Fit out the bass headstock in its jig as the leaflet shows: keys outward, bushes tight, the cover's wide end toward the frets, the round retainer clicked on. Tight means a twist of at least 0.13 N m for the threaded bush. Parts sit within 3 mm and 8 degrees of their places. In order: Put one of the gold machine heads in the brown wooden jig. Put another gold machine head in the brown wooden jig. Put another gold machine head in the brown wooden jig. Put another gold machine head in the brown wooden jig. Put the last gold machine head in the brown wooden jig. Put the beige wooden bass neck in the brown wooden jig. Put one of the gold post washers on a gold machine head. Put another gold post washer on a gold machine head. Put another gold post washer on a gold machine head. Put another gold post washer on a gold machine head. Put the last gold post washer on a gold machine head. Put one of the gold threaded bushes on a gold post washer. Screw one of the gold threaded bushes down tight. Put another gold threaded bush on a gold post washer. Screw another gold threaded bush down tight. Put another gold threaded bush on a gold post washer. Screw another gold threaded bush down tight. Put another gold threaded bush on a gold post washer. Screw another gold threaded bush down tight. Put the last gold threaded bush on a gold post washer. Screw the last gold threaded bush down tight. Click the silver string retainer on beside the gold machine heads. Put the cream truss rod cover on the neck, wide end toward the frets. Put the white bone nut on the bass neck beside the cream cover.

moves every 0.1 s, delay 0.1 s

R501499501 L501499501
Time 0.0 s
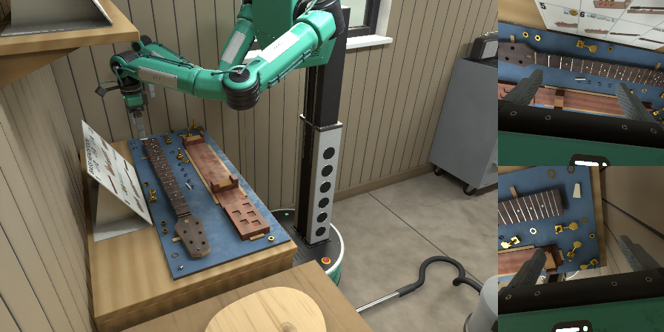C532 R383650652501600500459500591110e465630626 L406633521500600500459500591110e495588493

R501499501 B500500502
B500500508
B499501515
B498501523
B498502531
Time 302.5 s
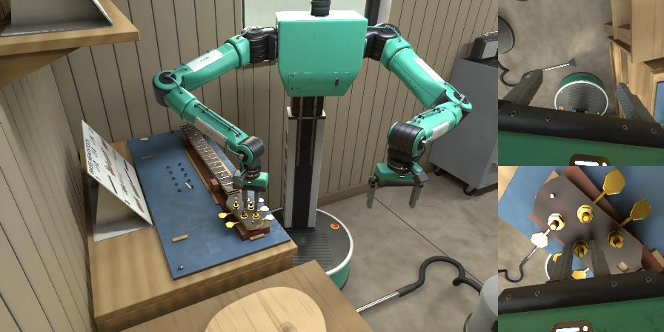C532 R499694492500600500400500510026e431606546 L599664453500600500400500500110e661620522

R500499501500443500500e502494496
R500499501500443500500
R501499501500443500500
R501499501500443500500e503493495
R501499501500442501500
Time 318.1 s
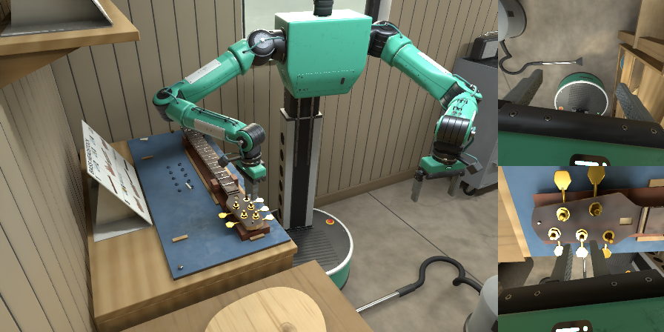C532 R499682491500600500448500586026e429622552 L633664463500600500402500480110e681620543

Re513532508
R501499501e515533508
Re518535508
Re522537508
Re524536508
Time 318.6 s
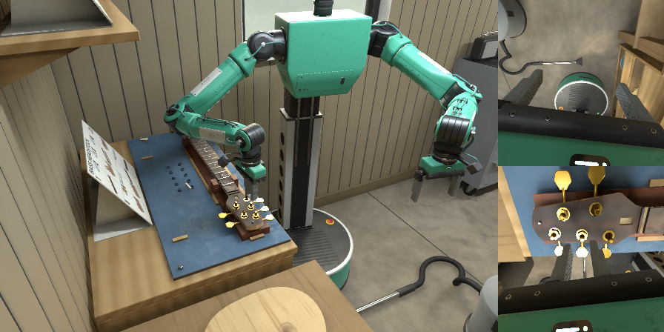C532 R499682491500600501448500586026e435639558 L633664463500600500402500480110e681620543

Re527535508
Re530535507
Re532532506
Re523521503
hold
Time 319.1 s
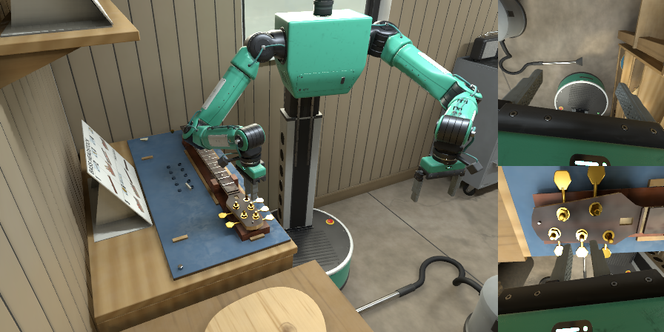C532 R499682492500600501448500586026e449658563 L633664463500600500402500480110e680620543

hold
hold
R490499508e482488506
R477499518e460472515
R464499528e442451526
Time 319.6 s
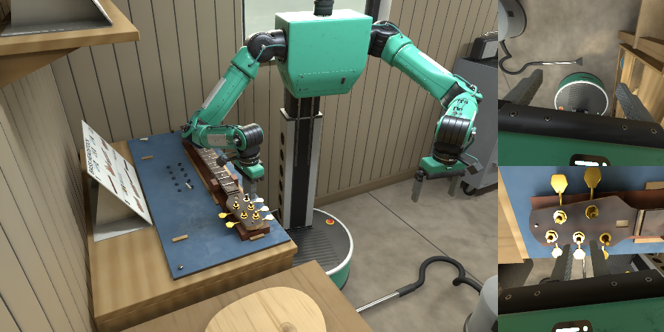C532 R496682493499600500448499586026e448658565 L633664463500600500402500480110e680620543

R457499534e440440534
R456499534e452446538
R462499532500499499500e468461539
R465498530e481476541
R466499530e489486543
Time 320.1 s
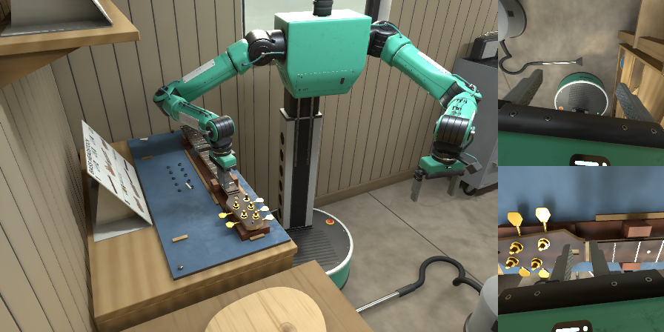C532 R475682508500600500448500585026e421631584 L633664463500600500402500480110e680620543

R465500531e495494545
R465500533500499500503
R464499536
R468499533
R477500526
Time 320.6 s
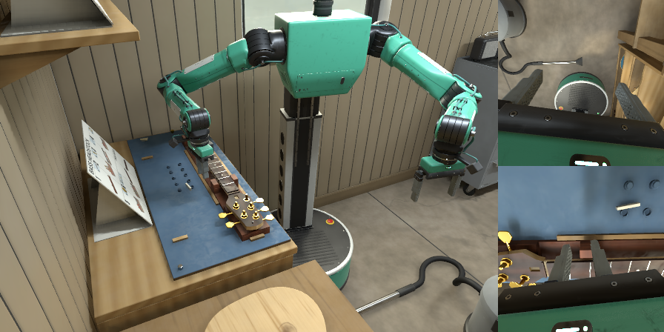C532 R454682526501600499447501585029e419629611 L633664463500600500402500480110e680620543

R485500518
R490500512
R488500515
R482500525
R474499536500500501500
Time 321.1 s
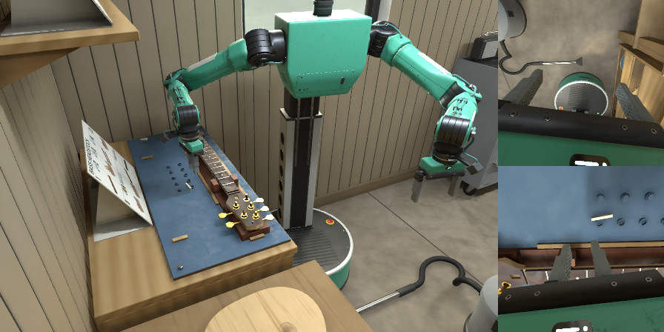C532 R444682536501600500447501585029e422630625 L633664463500600500402500480110e680620543

R468499545e526509546
R467499548e531511546
R471500546e533513539
R477500539501499501500e527509529
R485500527
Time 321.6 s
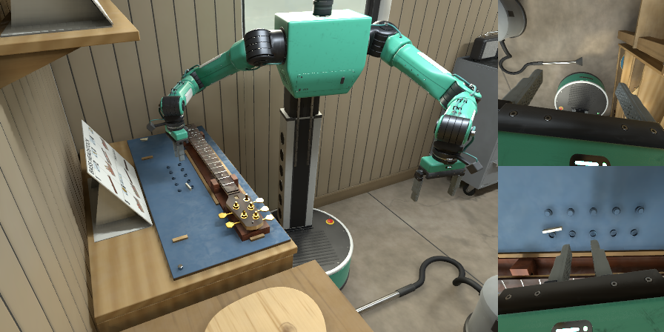C532 R429682557500600499446501584029e437634650 L633664463500600500402500480110e680620543

R490500519
R493499515500500500500e510503508
R491499519e517511509
R487499529e521507516
R483499541e528507520
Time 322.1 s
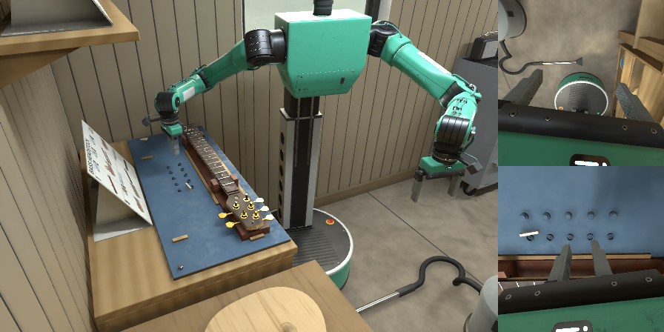C532 R421682570500600500446500584029e445636658 L633664463500600500402500480110e680620543

R479500552e533505525
R479500555e535506522
R483499551500499500500e531506517
R487500542e523501514
R492500528
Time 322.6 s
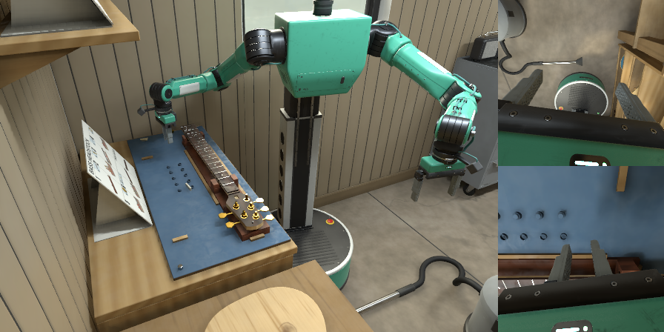C532 R410682596501600499445501584029e462639670 L633664463500600500402500480110e680620543

R495499520501500501500
R496499517e508500504
R495499522e514510500
R493500533e518506505
R492500545e520494513
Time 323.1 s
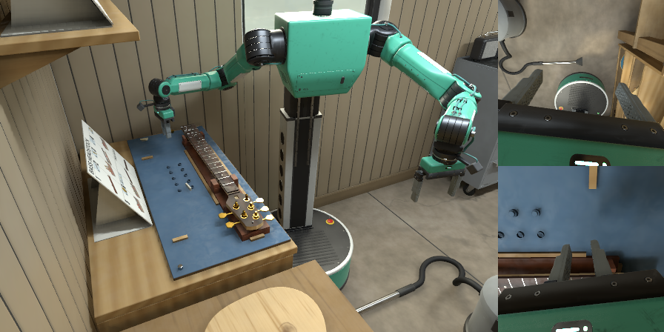C532 R406682608500600500445500583029e469640674 L633664463500600500402500480110e680620543

R491499557e525499511
R491499563500499500500e526501510
R493501564e524495512
R494500564e522500507
R496500565e520499506
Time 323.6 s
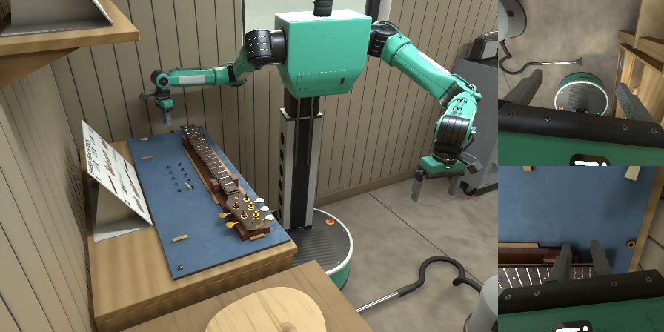C532 R401682640500600500444501583029e482638681 L633664463500600500402500480110e680620543

R498503560e516496506
R498508550e511505499
R498517536e508512494
R499526517e505512493
R499530507501499500500e503510494
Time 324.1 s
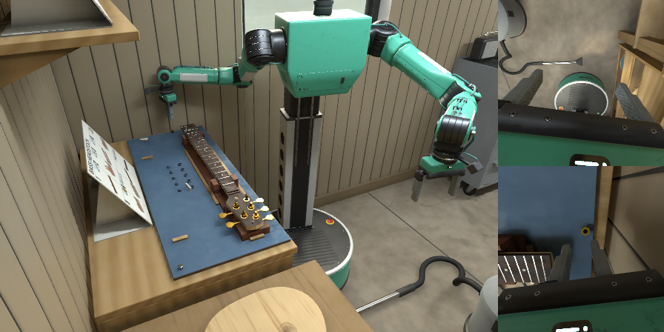C532 R399686665500600499444501583029e490640682 L633664463500600500402500480110e680620543

R500527502e502510494
R500518501
R500508501
hold
hold
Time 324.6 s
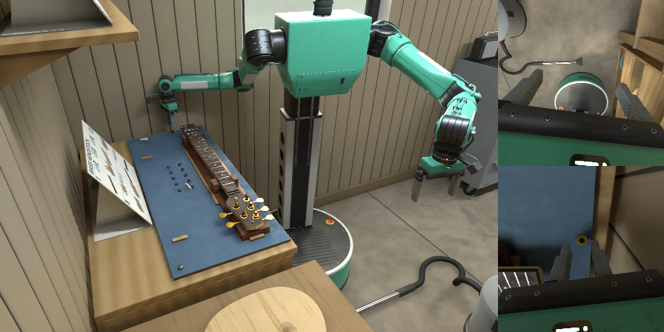C532 R399697667500600500443500582029e490644679 L633664463500600500402500480110e680620543

R500509501500501501500
R500517501500502501500
R500518501500502500500
R500514502
R500508501
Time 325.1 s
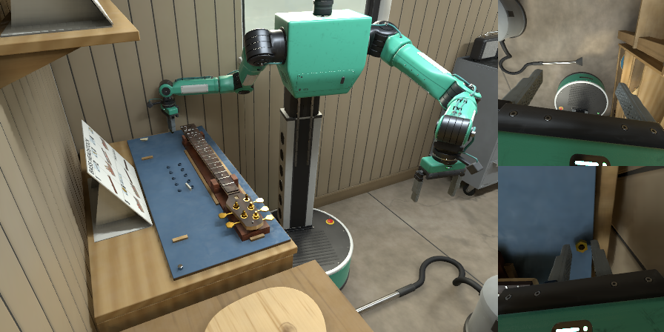C532 R399704667500600500445500584029e491646678 L633664463500600500402500480110e680620543

hold
hold
R501499501500500500471
hold
hold
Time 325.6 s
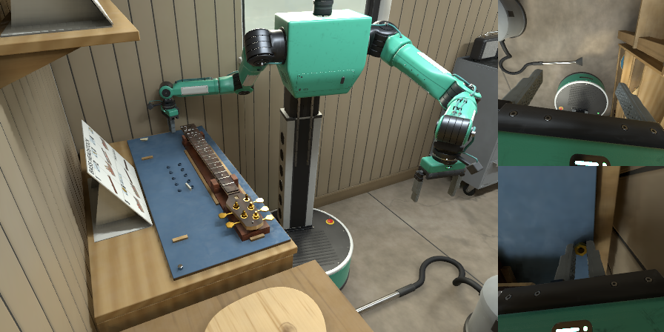C532 R399705667500600500445500584017e491647677 L633664463500600500402500480110e680620543

hold
R500497501
R500487501
R500477501
R500474501
R501477502
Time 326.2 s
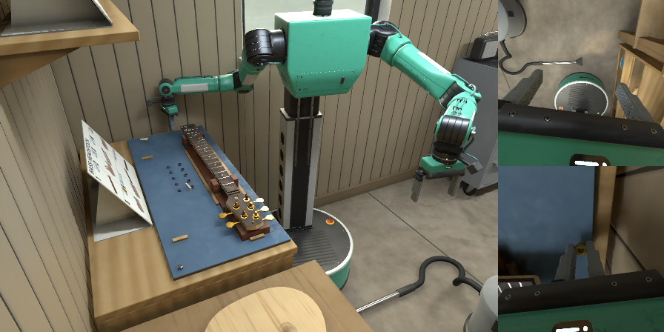C532 R398700667500600500445499584016e491645678 L633664463500600500402500480110e680620543

R500486501
hold
hold
hold
hold
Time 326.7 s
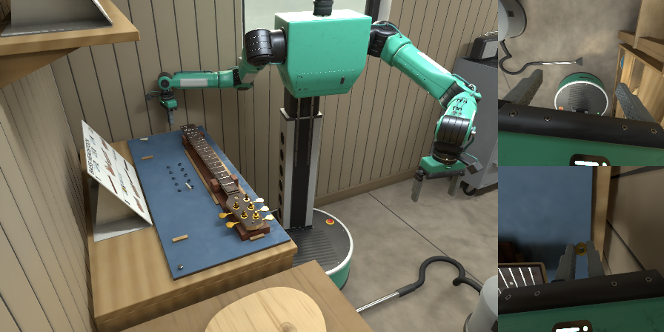C532 R398694667500600500445500584016e490643680 L633664463500600500402500480110e680620543

R501486501
R501473498499498500500
R501471485499490500500
R502477470500481500500e493495502
R502486456500473500500
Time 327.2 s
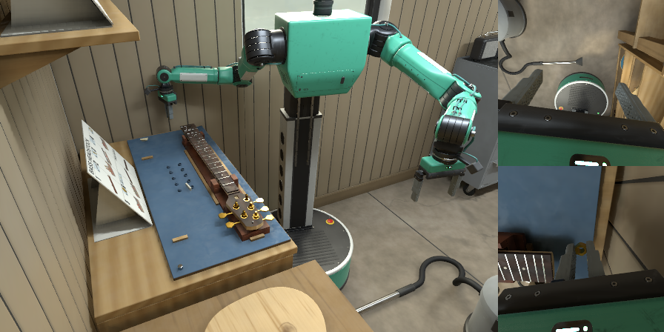C532 R399684662500600500437500578016e489639682 L633664463500600500402500480110e680620543

R503496447500468500500
R504500444500465500500
R504499444499465500500
R506499446499465499500e479500493
R508499446499465500500
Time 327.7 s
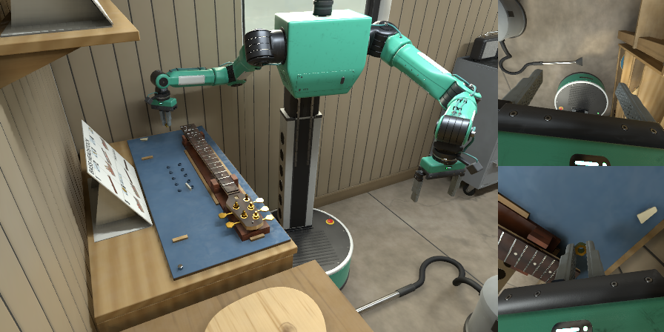C532 R401682636500600500405500532016e481638681 L633664463500600500402500480110e680620543

R509499451499468500500
R509499457500471500500
R508499467500477500500
R506499476499483500500e490508490
R505499484499488500500e497515488
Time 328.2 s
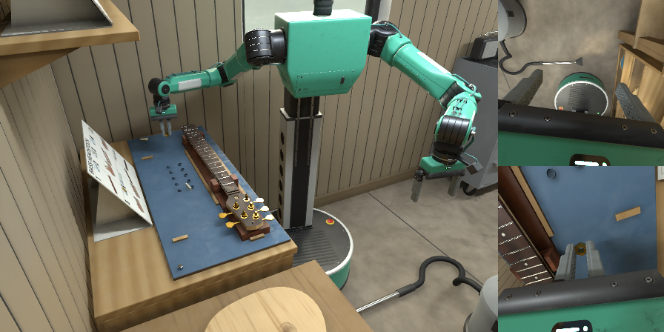C532 R406682610500600501403500476016e470636677 L633664463500600500402500480110e680620543

R504499490500493500500e498512490
R504499490500493500500e496506494
R505499485500489500500
R508499477500483500500
R511499469499477500500
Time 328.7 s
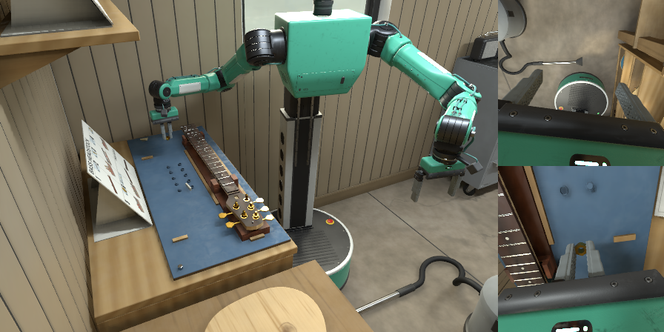C532 R408682600500600500411500454016e467641672 L633664463500600500402500480110e680620543

R515499461499472500500
R518498456499468500500
R519498459500469500500
R519499464500472500500e476498482
R516499472499478500500
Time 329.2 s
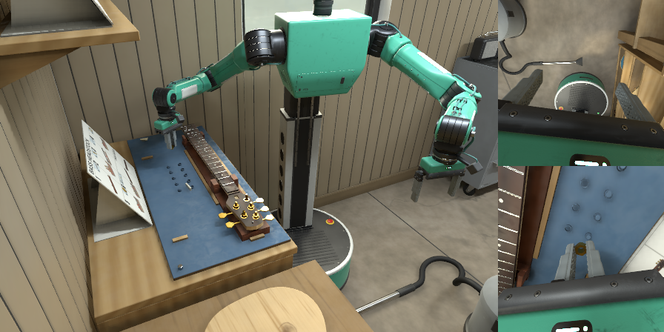C532 R417682579500600501449501414016e454638665 L633664463500600500402500480110e680620543

R512498480499484500500
R508498488499489500500
R506499492500493500500
R507499491500492500500
R509499486500488500500
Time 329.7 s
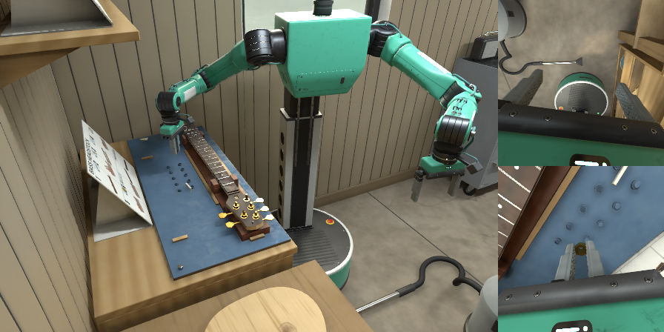C532 R423682569500600500472500404016e447637659 L633664463500600500402500480110e680620543

R515499478499482500500
R520499471499476500500
R526498466500470500500
R529498462500467500500
R529498465500469500500
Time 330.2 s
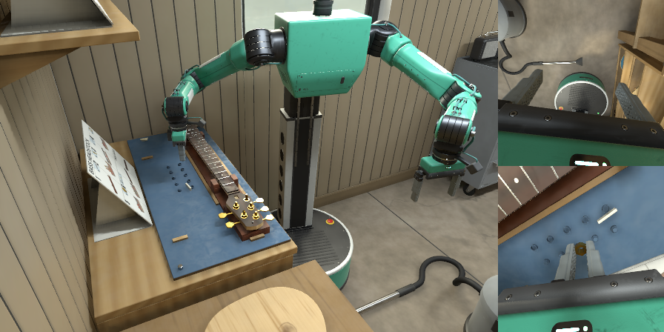C532 R432682556500600500509500400016e436634649 L633664463500600500402500480110e680620543

R527498470499473500500
R521498478499480500500e485497472
R516498485499485499500
R510499491500491499500
R508499494500493500500
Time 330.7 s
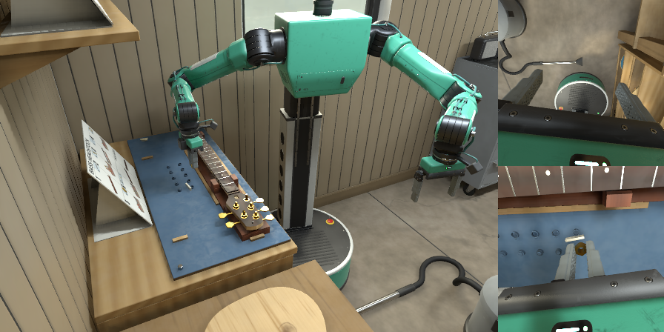C532 R444682541500600500552500415016e425630632 L633664463500600500402500480110e680620543

R510499492500491500500
R515499487499487500500
R522498480499481500500
R529498474500475500500
R536499470500470500500
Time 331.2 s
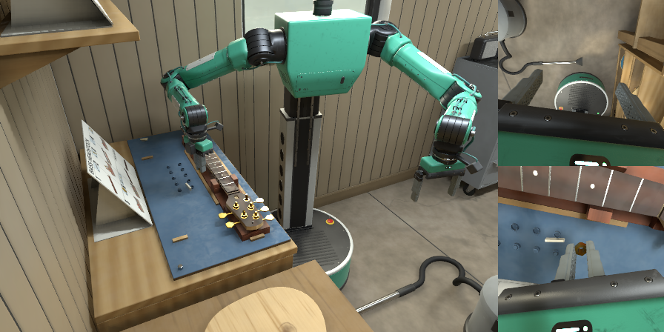C532 R454682533500600500574500433016e420627622 L633664463500600500402500480110e680620543

R539499469499469500500
R533498476499474499500
R524497484500482499500
R520498488500485499500
R519498489499486500500
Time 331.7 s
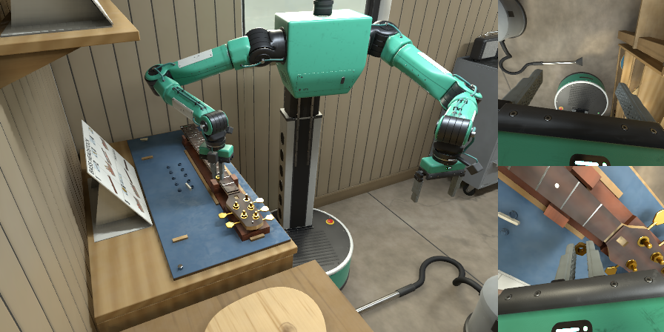C532 R471682519500600501597501474016e413614593 L633664463500600500402500480110e680620543

R519499488499486500500
R522499486500484499500
R525498484500482499500
R528498483499480500500
R529498483499480500500
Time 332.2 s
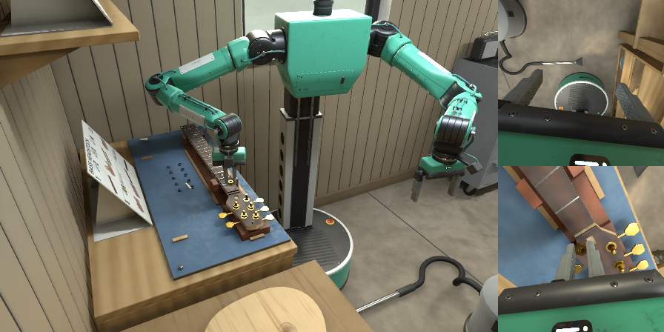C532 R482682511500600500600500505016e416618579 L633664463500600500402500480110e680620543

R531499482500479500500
R526502484500482500500
R517505490499488500500
R508505497499494500500
R502502501
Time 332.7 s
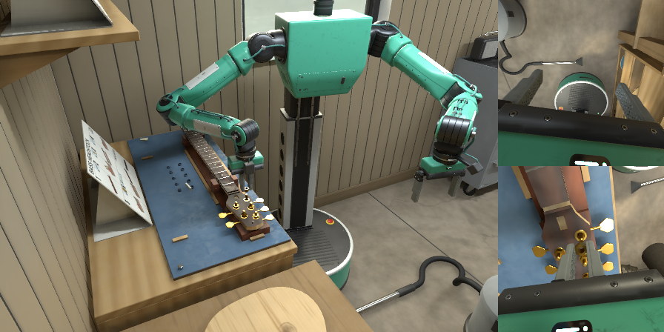C532 R495684503500600500594500535016e427634567 L633664463500600500402500480110e680620543

hold
R501499501
hold
R501500501500495500500
R499502502500488500500
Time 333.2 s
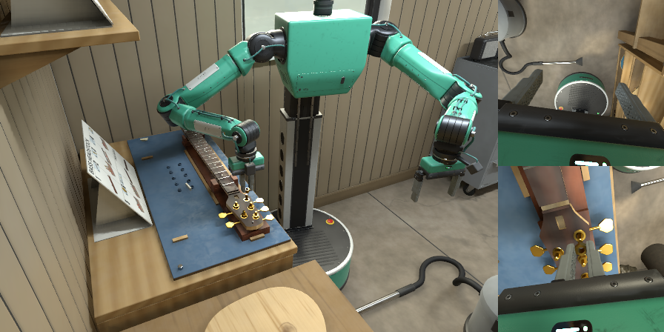C532 R495684503500600500593500536016e427634567 L633664463500600500402500480110e680620543

R499503502500484500500
R500502502500485500500
R500503502500490500500
R500505501500495500500
R500508501
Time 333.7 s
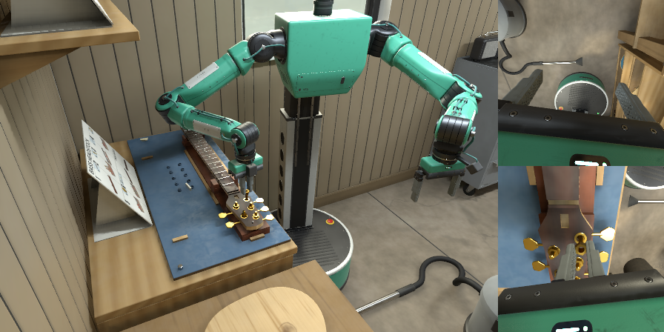C532 R495687504500600500582500557016e426632567 L633664463500600500402500480110e680620543

R500511501
R500510501
R501508502
R501505501
R501505501
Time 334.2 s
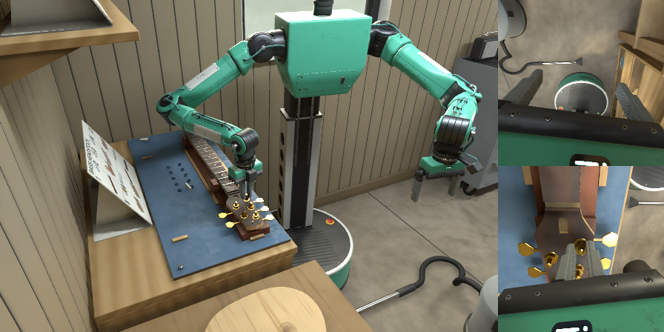C532 R495692504500600500582500558016e427634568 L633664463500600500402500480110e680620543

R501503501
hold
hold
R501502501500504500500
R501501501500522500500e506513503
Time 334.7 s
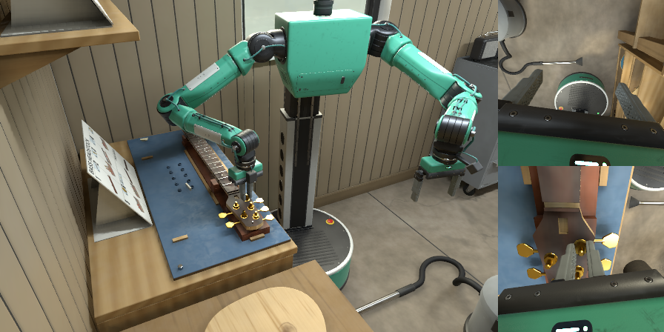C532 R495693504500600500582500557016e427634568 L633664463500600500402500480110e680620543

R501501501500542500500
R501501501500551500500
R502501501500553500500e512521507
R502501501500553500500
R502501501500553500500e516525509
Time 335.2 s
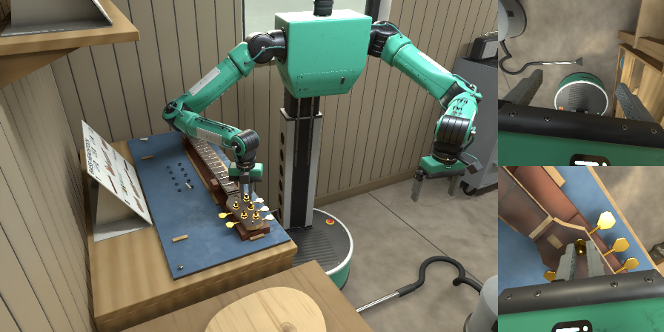C532 R495693504500600500598500479016e431642571 L633664463500600500402500480110e680620543

R502501501500553500500
R502501501499553500500
R501501501499554499500e513516505
R501501500500554499500e506507501
R501501500500553499500e504504499
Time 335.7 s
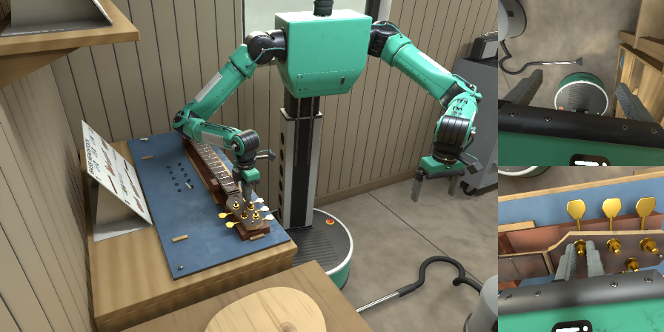C532 R495693504500600500544500410016e438652576 L633664463500600500402500480110e680620543

R502501501500553499500e503503499
R502501501500554499500e501500498
R501501501500550499500e501500498
R501501501500531500500
R502501501500511500500
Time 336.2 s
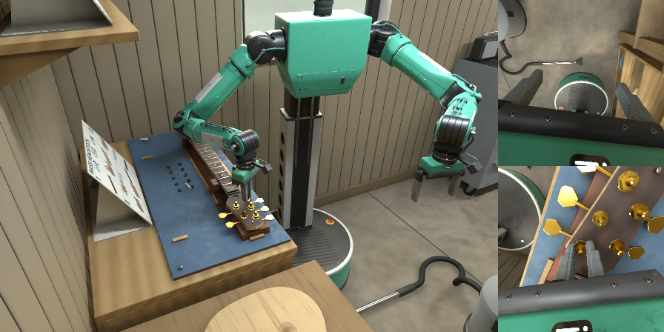C532 R495693504500600500451500413016e438653576 L633664463500600500402500480110e680620543

hold
hold
R501501501500478500500
R501501501500456500500
R501501501500448500500
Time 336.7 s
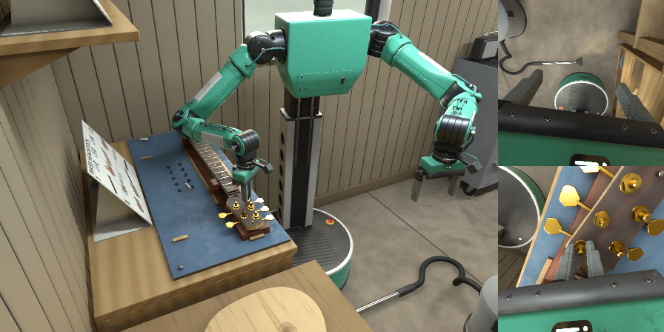C532 R495693504500600500462500407016e437652575 L633664463500600500402500480110e680620543

R501501501500447500500
R501501501500447500500
R501501501500446500500
R501501501499446500500e493485493
R501501501499447500500
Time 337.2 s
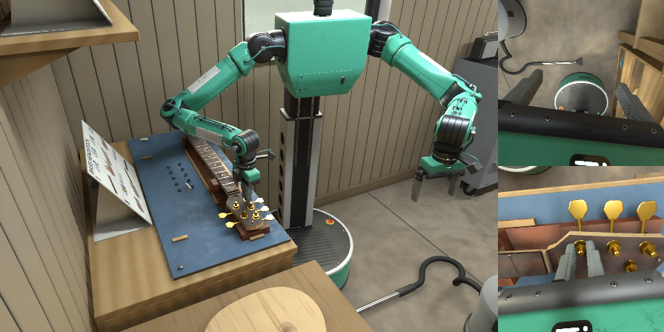C532 R495693504500600501557501418016e429639569 L633664463500600500402500480110e680620543

R501501501500447500500
R500501501500447500500
R500501501500447500500
R500501501500447500500
R500501501499446500500
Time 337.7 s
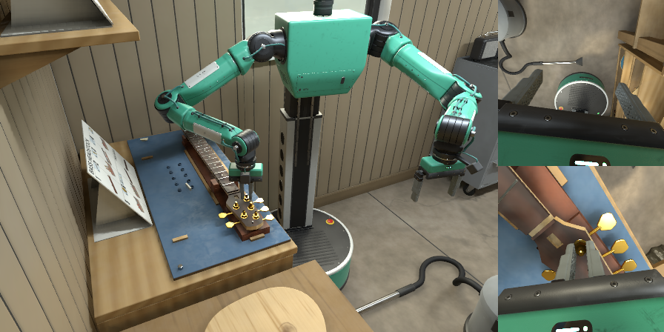C532 R495693504500600501600500504016e426630565 L633664463500600500402500480110e680620543

R500501501499450500500
R501502501500470500500
R501502501500490500500
hold
R501502501500499500500
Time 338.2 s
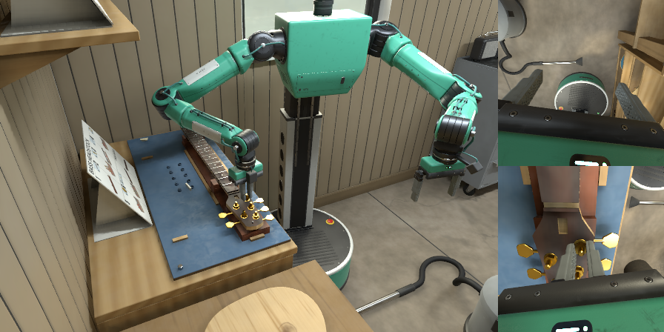C532 R495693504500600500582500557016e424626563 L633664463500600500402500480110e680620543

hold
hold
R501501501500523500500e504511503
R501501501500547500500
R501501501500556500500
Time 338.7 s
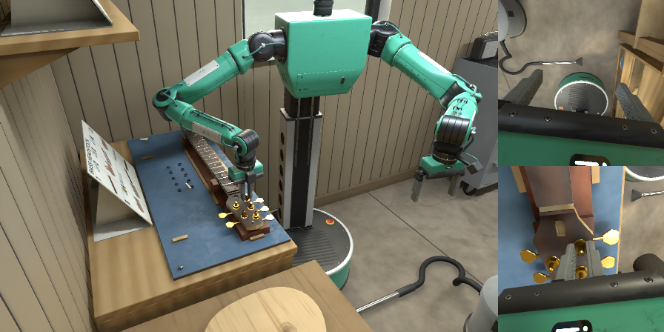C532 R495693504500600500593500537016e425627564 L633664463500600500402500480110e680620543

R501501501500555500500
R501501501500556500500
R501501501500556500500
R501501501500556500500e509520507
R501501500500557500500
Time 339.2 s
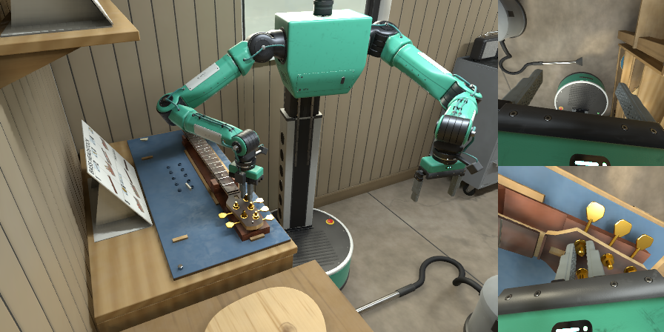C532 R495693504500600500579500438016e427634567 L633664463500600500402500480110e680620543

R502501500500556500500
R501501500499556500500
R501501500499556499500e515525510
R501501500500556499500
R501501500500556499500
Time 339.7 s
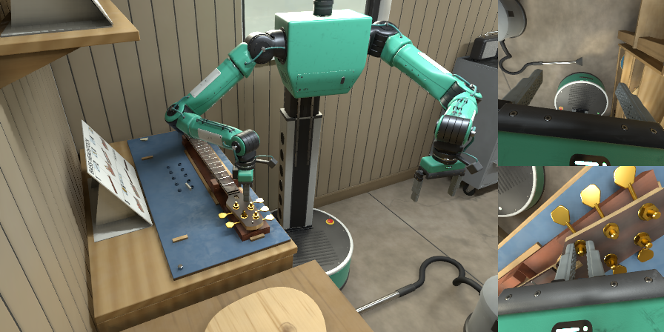C532 R495693504500600500496500400016e432645572 L633664463500600500402500480110e680620543

R501501500500556500500
R501501501500556500500e512515505
R501501501499557500500e504504501
R501501501499556499500e501501499
R501501501500556499500e503503499
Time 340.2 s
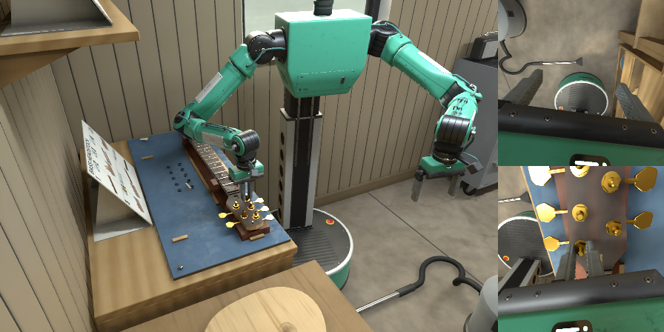C532 R495693504499600500407499463016e438653576 L633664463500600500402500480110e680620543

R501501501500556499500e503504500
R501501501500552499500e500499499
R501501501500532499500e498497498
R501501501500512500500
hold
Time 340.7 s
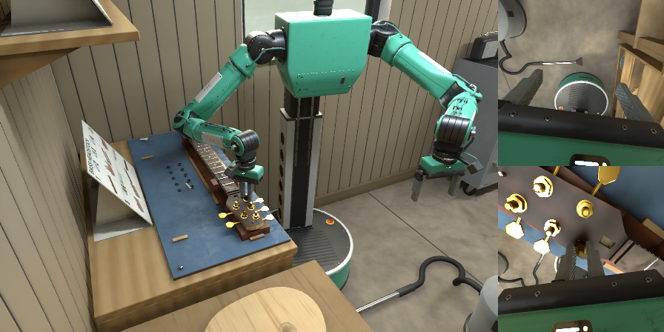C532 R495693504500600500409500542016e438653575 L633664463500600500402500480110e680620543

hold
R501501501499523499500e503504501
R501501501499545499500e504505501
R501501501500553499500e504503500
R501501501500553499500e501500499
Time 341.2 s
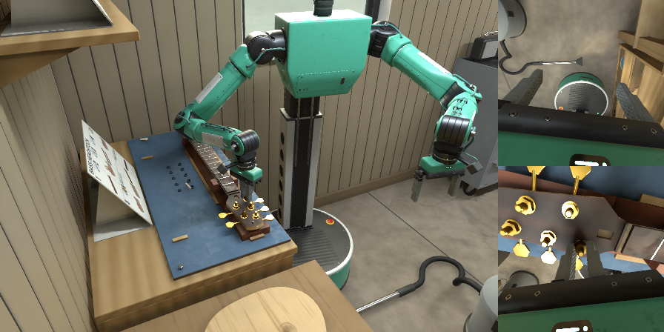C532 R495693504500600500435500576016e438654576 L633664463500600500402500480110e680620543

R501501501500553499500e500499499
R501501502500549500500e503503500
R501501501500532500500
hold
hold
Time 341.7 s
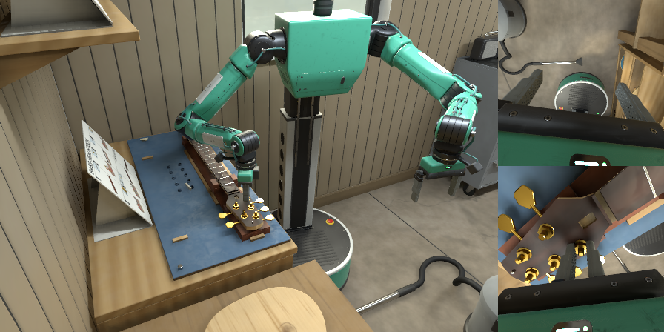C532 R495693504500600500507500600016e439654576 L633664463500600500402500480110e680620543

hold
R501501501500500500515
R501501501500500500510
hold
hold
